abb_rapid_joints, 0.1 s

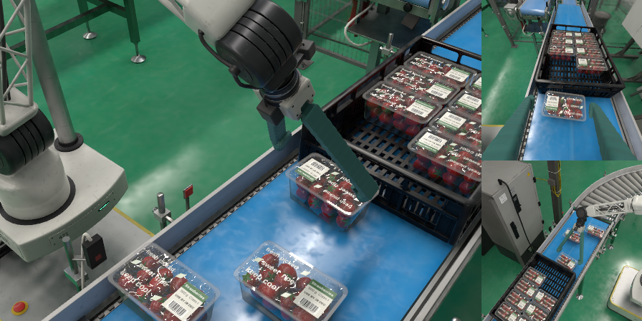R joints -8 15 103 33 59 -93, 776 293 133, 5 47 -88, 100 -9 0, 190. Torso joints 180. Camera 1136 -400 856, -47 56 -68, 78 63 -1
MoveAbsJ [-8.0,15.2,103.4,32.9,58.7,-93.5], vmax, fine, tool0;
g_MoveTo 190.0;
Set_torso [179.9];

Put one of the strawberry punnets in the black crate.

MoveAbsJ [-9.5,16.2,102.6,33.4,57.3,-92.3], vmax, fine, tool0;
